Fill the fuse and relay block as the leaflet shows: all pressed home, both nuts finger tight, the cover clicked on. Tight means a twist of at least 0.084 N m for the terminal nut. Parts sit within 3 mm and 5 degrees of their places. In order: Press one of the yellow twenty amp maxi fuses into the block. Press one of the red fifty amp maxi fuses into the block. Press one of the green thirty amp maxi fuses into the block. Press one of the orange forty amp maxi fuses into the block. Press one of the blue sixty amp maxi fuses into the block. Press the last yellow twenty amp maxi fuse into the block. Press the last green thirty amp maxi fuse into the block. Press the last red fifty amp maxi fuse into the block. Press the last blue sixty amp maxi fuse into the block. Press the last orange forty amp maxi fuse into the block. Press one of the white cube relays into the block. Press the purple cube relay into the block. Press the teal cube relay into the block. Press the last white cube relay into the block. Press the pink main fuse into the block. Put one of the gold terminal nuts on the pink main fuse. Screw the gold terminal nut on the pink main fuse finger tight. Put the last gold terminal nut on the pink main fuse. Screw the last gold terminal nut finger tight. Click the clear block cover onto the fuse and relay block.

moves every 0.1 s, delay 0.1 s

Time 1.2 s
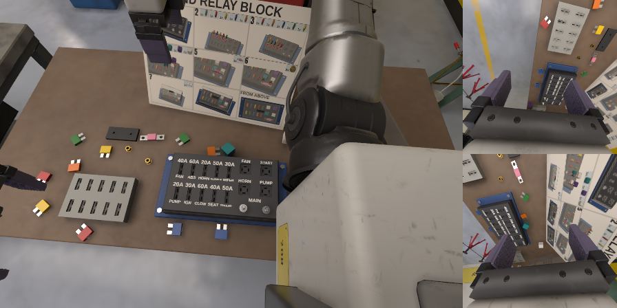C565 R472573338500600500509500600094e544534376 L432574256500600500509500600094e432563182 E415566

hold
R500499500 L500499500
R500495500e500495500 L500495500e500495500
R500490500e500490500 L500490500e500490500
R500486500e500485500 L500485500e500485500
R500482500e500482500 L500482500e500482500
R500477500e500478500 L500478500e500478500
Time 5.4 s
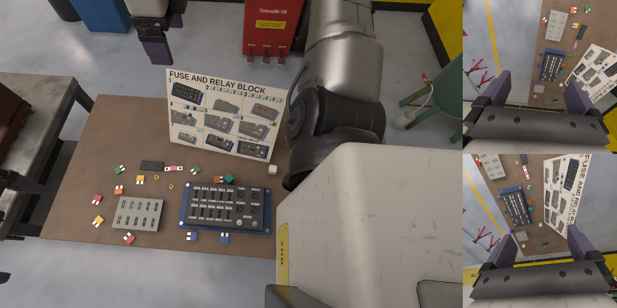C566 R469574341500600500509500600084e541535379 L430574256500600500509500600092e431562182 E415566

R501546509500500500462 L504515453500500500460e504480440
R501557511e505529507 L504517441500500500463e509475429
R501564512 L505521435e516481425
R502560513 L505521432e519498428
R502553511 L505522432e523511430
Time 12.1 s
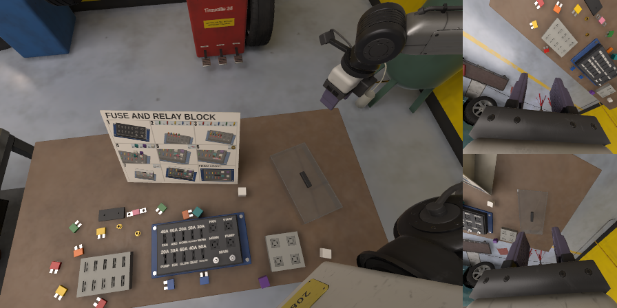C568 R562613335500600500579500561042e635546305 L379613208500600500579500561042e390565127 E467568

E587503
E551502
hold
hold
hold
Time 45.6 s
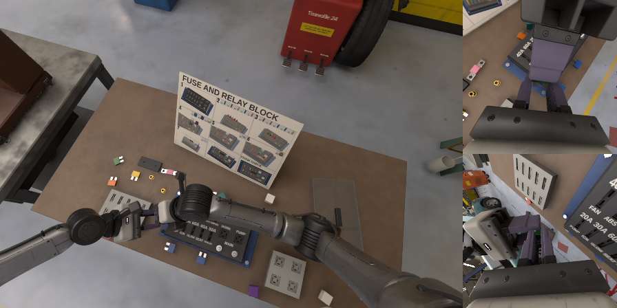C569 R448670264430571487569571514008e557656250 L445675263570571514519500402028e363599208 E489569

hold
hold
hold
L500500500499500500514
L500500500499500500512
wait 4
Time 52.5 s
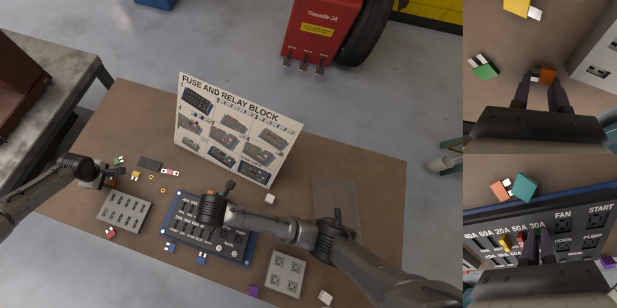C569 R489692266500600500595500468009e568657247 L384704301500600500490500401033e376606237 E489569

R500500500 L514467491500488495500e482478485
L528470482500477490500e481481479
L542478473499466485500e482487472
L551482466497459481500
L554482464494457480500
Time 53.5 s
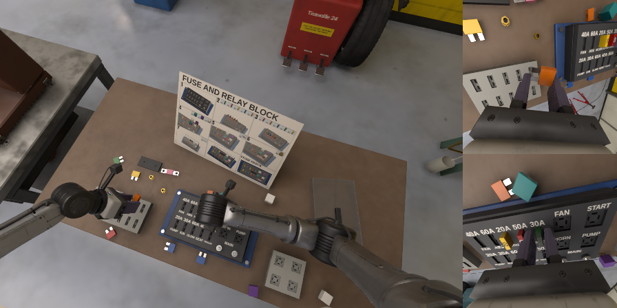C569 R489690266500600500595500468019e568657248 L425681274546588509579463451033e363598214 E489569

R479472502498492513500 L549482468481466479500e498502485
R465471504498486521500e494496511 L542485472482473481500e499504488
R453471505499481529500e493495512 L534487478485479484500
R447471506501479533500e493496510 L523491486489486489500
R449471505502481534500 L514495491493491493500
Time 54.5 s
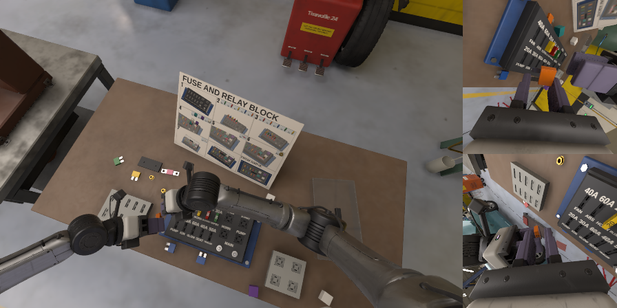C569 R454665269433573487572568513019e560654254 L449672258569571514569429514033e362599206 E489569

hold
hold
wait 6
R500501500
hold
hold
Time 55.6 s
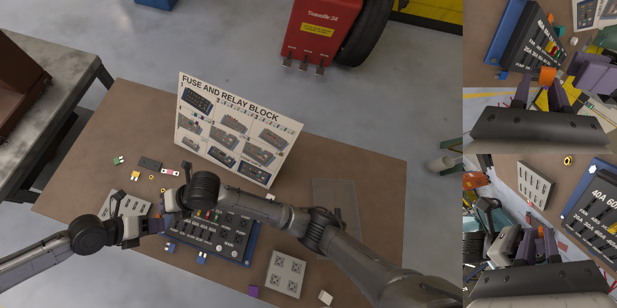C569 R453664270431571486570571514019e560654254 L449672258570571514569429514033e362599206 E489569

hold
R494506498
R488513497
R485516496
R486514497
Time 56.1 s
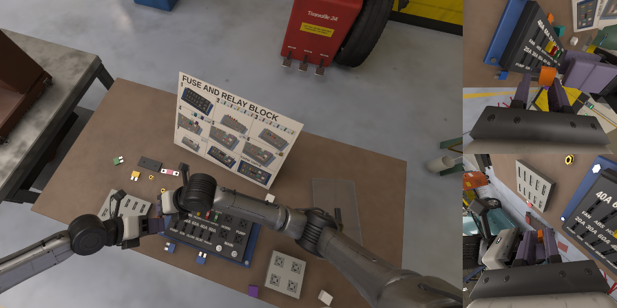C569 R450668269431571486570571514019e559655253 L449672258569571514569429514033e362599206 E489569

R492508498
R497503499
hold
R501500500500500500481
R500500500
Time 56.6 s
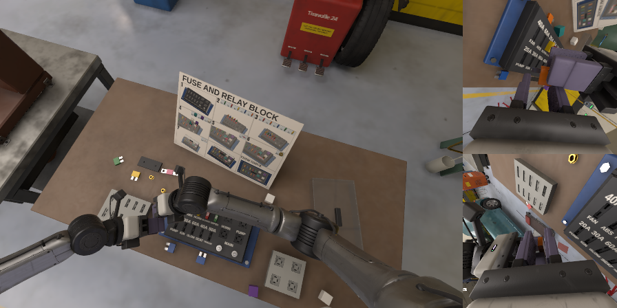C569 R447671268431571486569571514019e556655252 L449672258570571514569429514033e362599206 E489569

hold
hold
hold
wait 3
L500500500500500500515
L500500500500500500512
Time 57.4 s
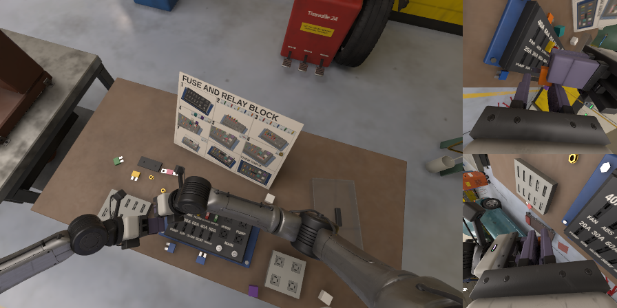C569 R447671268431571486569571514008e556655252 L449672258570571514569429514033e362599206 E489569

hold
hold
hold
hold
hold
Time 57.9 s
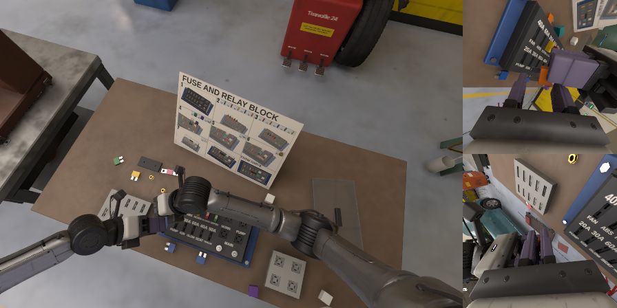C569 R447671268431571486570571514008e556655252 L449672258570571514569429514045e362599206 E489569

hold
R507500502499500498500 L494494499
R514501505499502494500 L489490496500501502500
R519506510497508484500 L486496486502505512500
R519511513495514473500 L487507476504511523503
R518514516495519466500 L490517469504516531500
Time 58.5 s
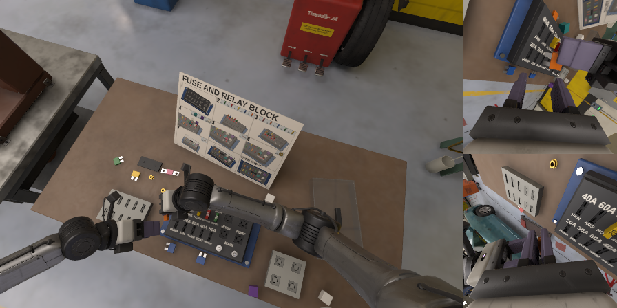C569 R454673272446584489584554503008e555654254 L444671253558581511581441506045e361595203 E489569

R516515517498521464500 L492524467503519536500
R516519516500521465500 L495525469502520535500
R515523514502520468500e472489509 L496523471500519532496
R511523510503515477500 L496517477498515525500
R505520505502508489500 L497511485497510517500
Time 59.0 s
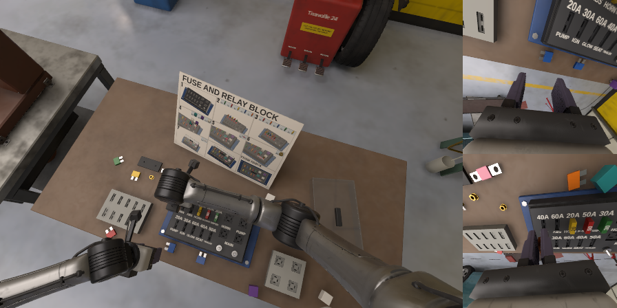C569 R462684279497600499595503470008e541649259 L441682238508600502597493476048e366607210 E489569

R502514501 L499505492498505509506
R500506500500500499500
R500501500 L500501499
hold
hold
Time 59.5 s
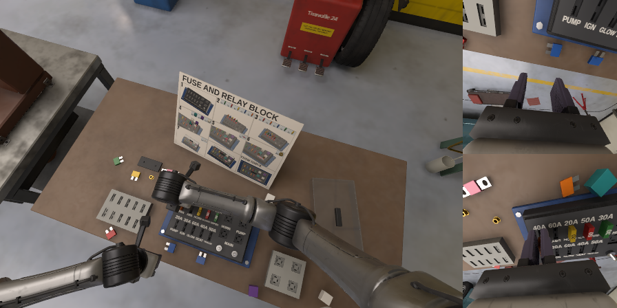C569 R462687280500600500595499468008e540649258 L440684236500600500596500471044e367609212 E489569

hold
hold
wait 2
R500504501500500501500
R499508501
R500511500
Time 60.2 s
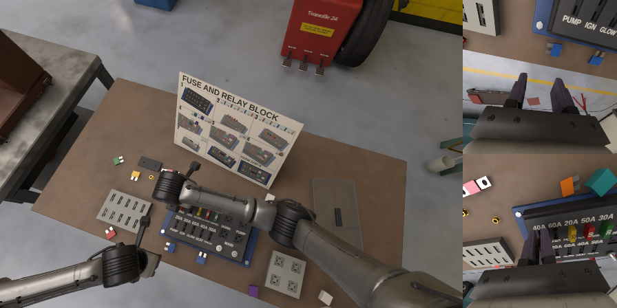C569 R462688280500600500595500469008e540649258 L440684236500600500596500471044e367609212 E489569

R500509500
R500507500
L500500499
hold
hold
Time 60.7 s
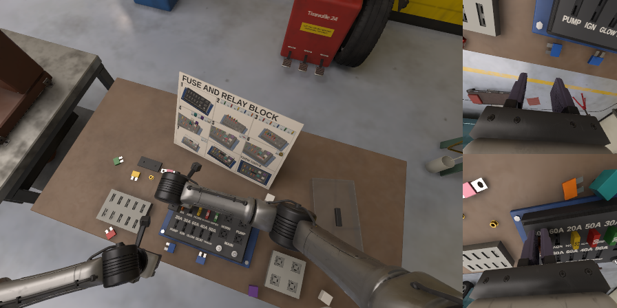C569 R462691280500600500595500468008e540649257 L440684236500600500596500471044e367609212 E489569

R499504499
R499507499
R499509499
R499511499
R499510499501501500500
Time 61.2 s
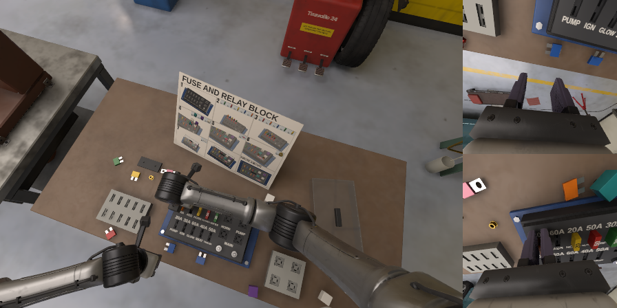C569 R462693280500600499595500469008e540650257 L440684236500600500596500471044e367609211 E489569

hold
hold
R499503499
R499500498
R499499499
hold
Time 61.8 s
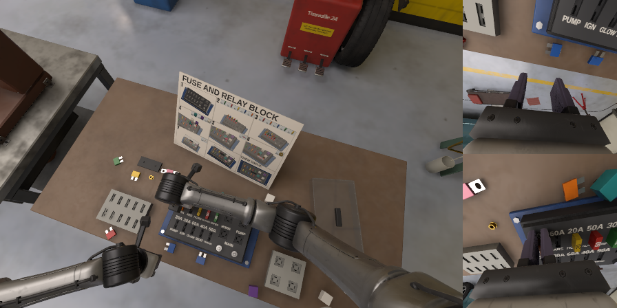C569 R462693280500600500595500468008e540650257 L440684236500600500596500471044e367609211 E489569

hold
R499503499
R499506499
R499507499
R499506499
R499504499
R499502499
R499501499
hold
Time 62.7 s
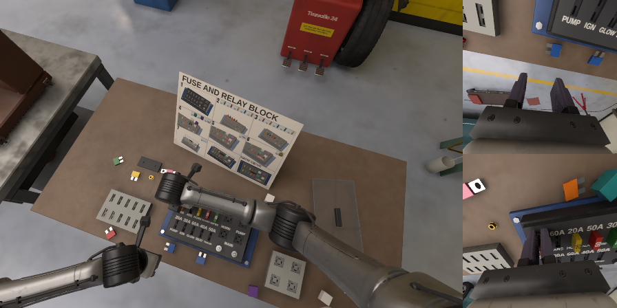C569 R462693280500600500595500468008e540650257 L440684236500600500596500471044e367609211 E489569

hold
R499501499500500501514
R499501499500500501511
hold
R499501499500500500500
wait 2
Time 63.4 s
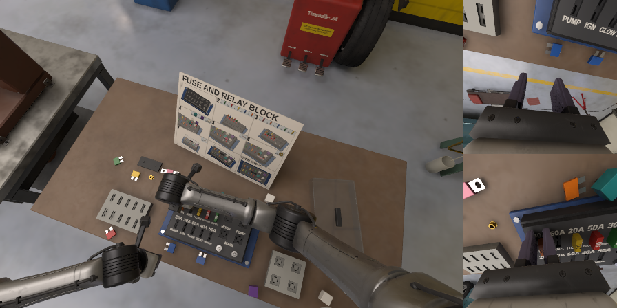C569 R462693280500600500595500468019e540650257 L440684236500600500596500471044e367609211 E489569

hold
hold
hold
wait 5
R500497500
R500491500
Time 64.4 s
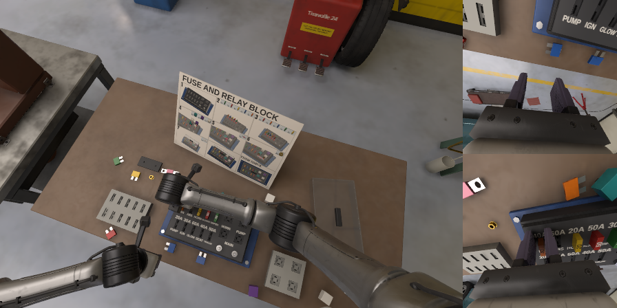C569 R462693280500600500595500468019e540650257 L440684236500600500596500471044e367609212 E489569

R501481498500498503500 L502500500
R504471496499494509500e517502505 L505500501
R508467492498489517500e531506504 L512511502
R512468489498484524500 L519529504e517523516
R514471485499481529500 L520537503
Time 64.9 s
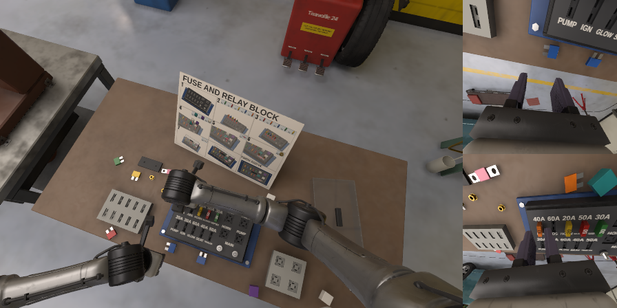C569 R465679277478597497596521482019e552652258 L445689237500600500596500472044e371615215 E489569

R515471484500481532500 L512531502
R513472485502482531500 L504519500
R512474487504485529500 L500508500
R509480489504488523500
R507487493503492516500
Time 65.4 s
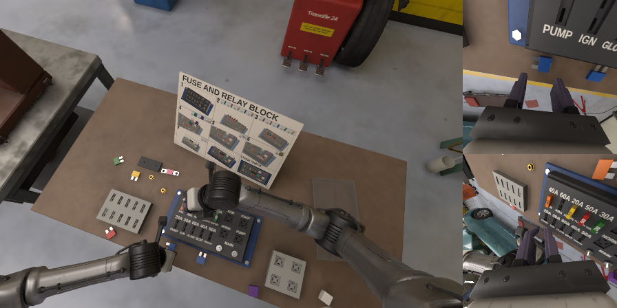C569 R471665270436576488575565510019e575655252 L448698237500600500596500471044e375620217 E489569

R503492496501496509500 L499500500
hold
R500499500500500501500
R500501500
hold
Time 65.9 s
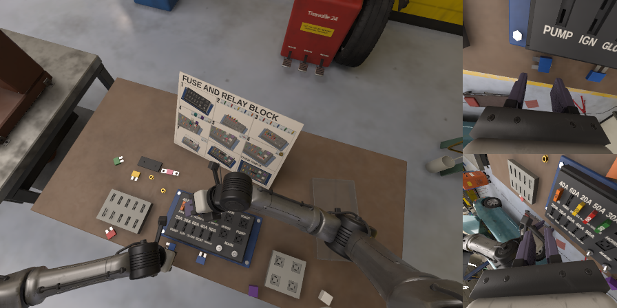C569 R472663269430570486569571513019e579655251 L448698237500600500596500471044e375620217 E489569

hold
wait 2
L499504500
L499509500500499500500
L500514500
L500516500500499500500
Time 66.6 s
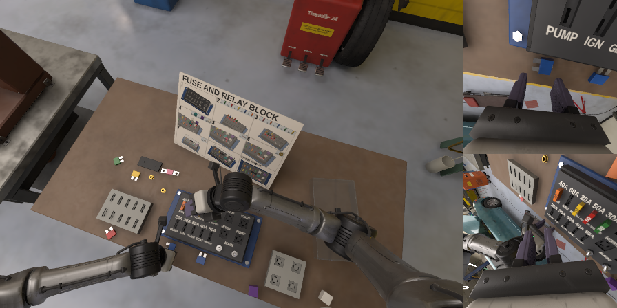C569 R472663269430570486569571513019e579655251 L448701237500600500596500472044e376621217 E489569

L500515500
L500512500
hold
L500502500
hold
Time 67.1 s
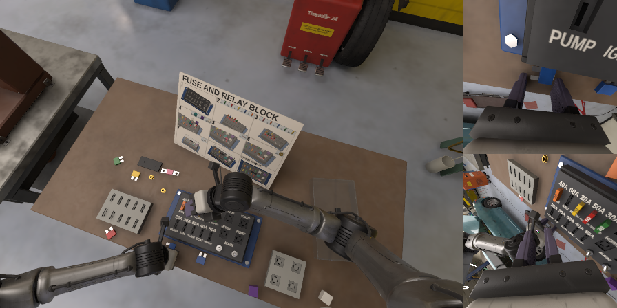C569 R472663269430570486569571513019e579655251 L447706237500600500596500473044e378623217 E489569

L500500500500500500460
L500500500500500500460
L500500500500500500460
hold
hold
L500500500500500500466
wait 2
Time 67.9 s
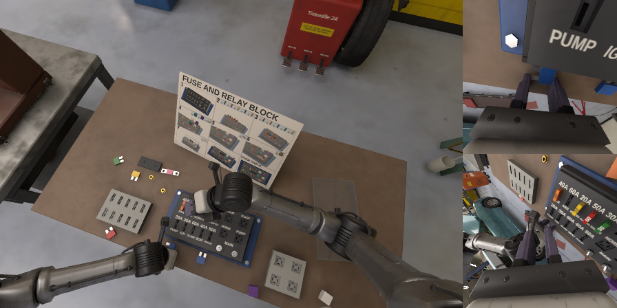C569 R472663269430570486569571513019e579655251 L447706237500600500596500473033e378623217 E489569

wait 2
R498500500 L500494500
R495500500 L500486501500499499500
R490501500 L500474503500498497500
R486501501 L500464508501495492500e484478497
R480501502 L500460518502489482500
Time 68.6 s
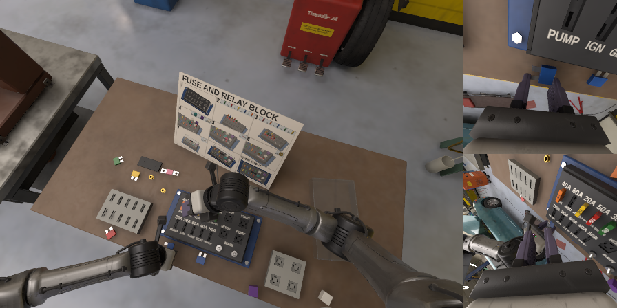C569 R469663269430570486569571513019e577655251 L448699238503600500597497475033e375621216 E489569

R476501502 L501461527502484471500
R474501501 L502462532500481465500
R475501500 L502463533499481464500
R479501501 L502468530498484467500
R484501501 L500474525498487473500
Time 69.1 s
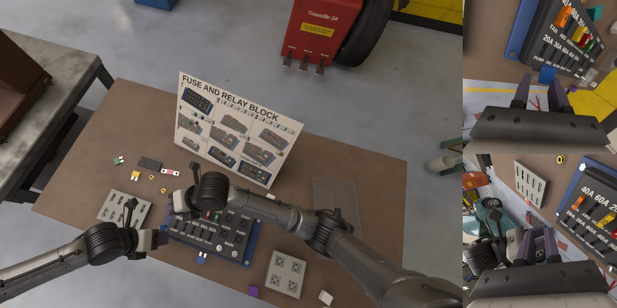C569 R456664269430570486569571513019e563655253 L449678253556582509582444505033e363602207 E489569

R489501501 L500482517498491482500
R494500500 L500489510499495489500
R498500500 L500495505
R499500500 L500499502500499498500
hold
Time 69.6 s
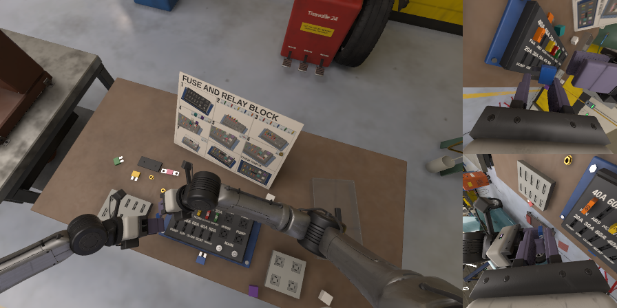C569 R453664270430570486569571513019e560655253 L448672258569571513570429513033e362599206 E489569

R500500500
hold
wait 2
R494506499
R488512497
R485515496501500499500
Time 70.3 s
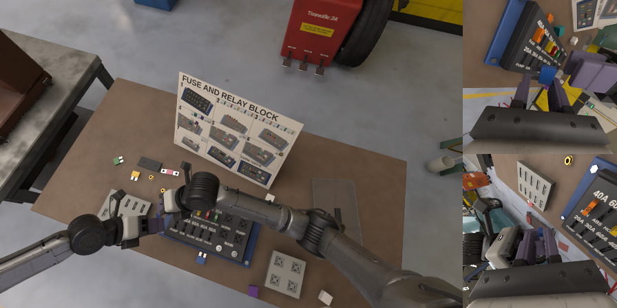C569 R451666269430570486569571513019e560655253 L449672259570571514569429513033e362599206 E489569

R487514497
R492509499
hold
hold
R501500500500500500481
hold
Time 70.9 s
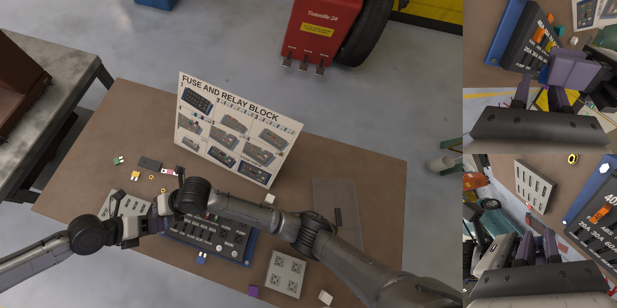C569 R447671268431571487570570514019e555655251 L449672258570571514569429513033e362599206 E489569

R500500500
hold
hold
hold
hold
hold
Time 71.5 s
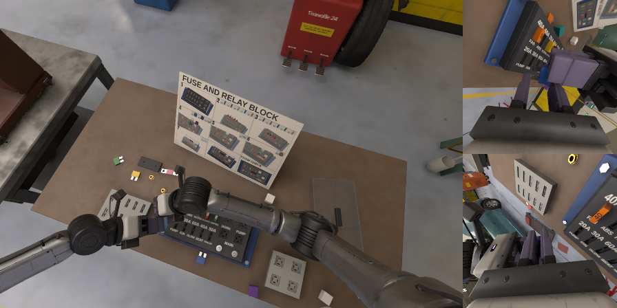C569 R447671268431571487570570514008e555655251 L449672258570571514569429513033e362599206 E489569

L500500500500500500514
L500500500500500500512
hold
hold
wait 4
R508499502500501499500 L495495499
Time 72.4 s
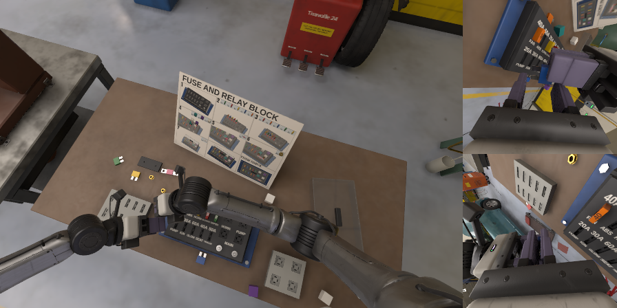C569 R447671268431571487570570514008e555655251 L449672258570571514569429513045e362599206 E489569

R516500504499503495500 L488491500500500501500
R523506508496508484500 L478494509501502506500
R526512511494514472500 L470503522502505513500e498490510
R529515515495519464500 L464515536503509520500
R531517515497522461500e479491513 L462525546503511524494
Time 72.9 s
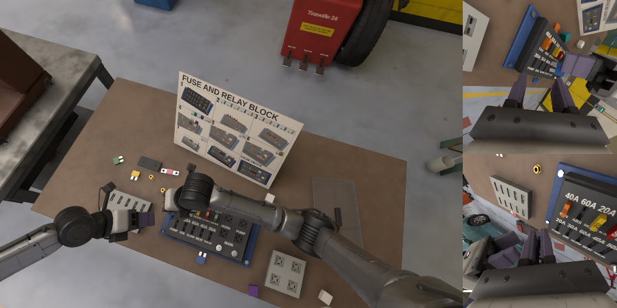C569 R457674272451587491587549499008e556655253 L438671264561578512578438508045e361595206 E489569

R530521514500523463500e479492511 L462531549502512526500
R525524511502520468500e481494506 L462531551501513527500
R515523506502513480500 L461530550499513527504
R506519502501506491500 L462529549499513526500
R503512501 L467528543498512522500
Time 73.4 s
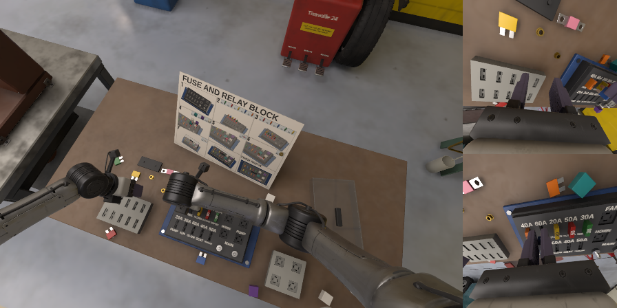C569 R469685277499600499595501469008e548652256 L418686289522598504597479487039e368600227 E489569

R501505500 L473526535498510518500
L483522522499506512500
L493519509500503506500
L498512501
hold
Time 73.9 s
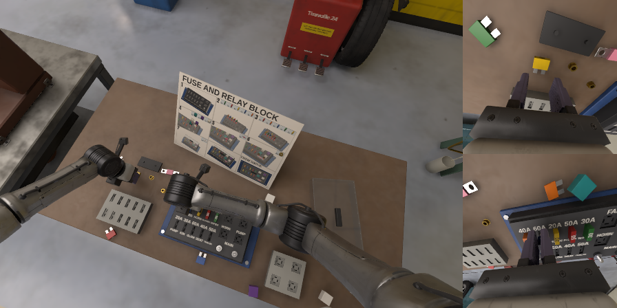C569 R469687277500600499595500468008e547652256 L409698302500600500597500475039e378606241 E489569

hold
hold
hold
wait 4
R500504500 L500505500
R500508500 L500510501499500500500
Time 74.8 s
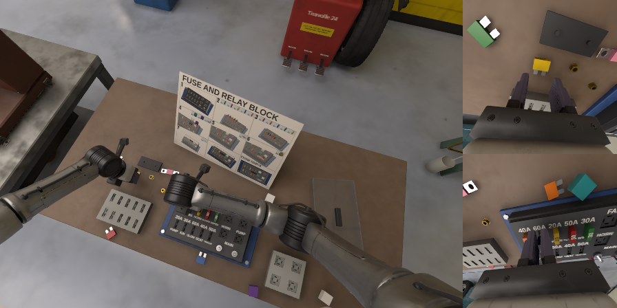C569 R469687278500600499595500468008e547652256 L408698302500600500597500475039e378606241 E489569

R500510500 L500514501
R500509500 L500516501e508506506
R500506500 L500515500
L500512501
R500502500501500499500 L499507499
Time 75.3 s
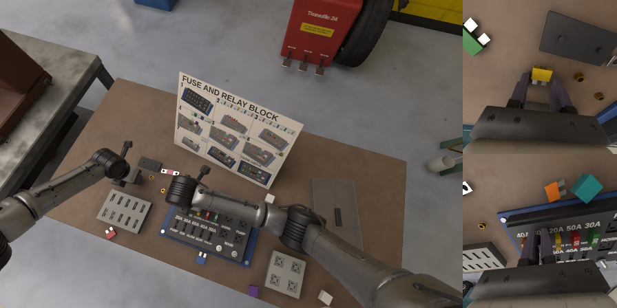C569 R469691278500600499595500468008e547652255 L408706303500600499597500475039e382610244 E489569

hold
hold
R500504500 L500500500500500500461
R500507500
R500509500
